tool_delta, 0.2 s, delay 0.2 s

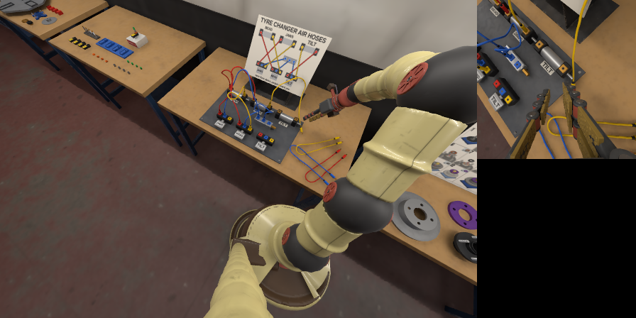R 380 689 562, -27 91 31, 94 18 29, 25. Base. Camera 858, 0 91 42, 100 0 0

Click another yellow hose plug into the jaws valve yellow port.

R510533546478463509500 B500500500
